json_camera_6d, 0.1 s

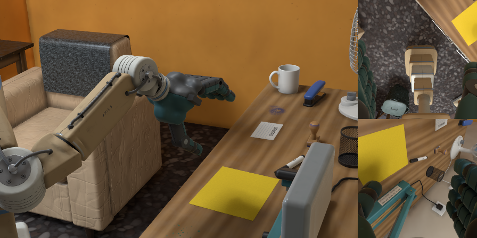R 63 0 1367, 58 37 73, 34 -92 20, 119, tips 0 -76 181, 43 69 184, 14 69 184, -14 69 184, -43 69 184. L -2 -412 1597, 5 91 41, 36 37 -86, 156, tips 0 97 180, 43 -93 183, 14 -93 183, -14 -93 183, -43 -93 183. Camera 795, -3 -91 -40
{"right": {"position": [0.063, 0.000, 1.367], "rotation": [-0.740, -0.130, 0.659, 0.336, -0.921, 0.196], "gripper": 0.119, "thumb": [0.000, -0.076, 0.181], "index": [0.043, 0.069, 0.184], "middle": [0.014, 0.069, 0.184], "ring": [-0.014, 0.069, 0.184], "little": [-0.043, 0.069, 0.184]}, "left": {"position": [-0.002, -0.412, 1.597], "rotation": [0.933, -0.185, 0.309, 0.357, 0.368, -0.858], "gripper": 0.156, "thumb": [0.000, 0.097, 0.180], "index": [0.043, -0.093, 0.183], "middle": [0.014, -0.093, 0.183], "ring": [-0.014, -0.093, 0.183], "little": [-0.043, -0.093, 0.183]}}

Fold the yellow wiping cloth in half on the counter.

{"right": {"position": [0.077, 0.007, 1.379], "rotation": [-0.761, -0.123, 0.637, 0.381, -0.880, 0.285], "gripper": 0.099, "thumb": [0.000, -0.065, 0.181], "index": [0.043, 0.058, 0.184], "middle": [0.014, 0.058, 0.184], "ring": [-0.014, 0.058, 0.184], "little": [-0.043, 0.058, 0.184]}, "left": {"position": [-0.002, -0.411, 1.597], "rotation": [0.933, -0.184, 0.310, 0.357, 0.368, -0.859], "gripper": 0.156, "thumb": [0.000, 0.097, 0.180], "index": [0.043, -0.093, 0.183], "middle": [0.014, -0.093, 0.183], "ring": [-0.014, -0.093, 0.183], "little": [-0.043, -0.093, 0.183]}}
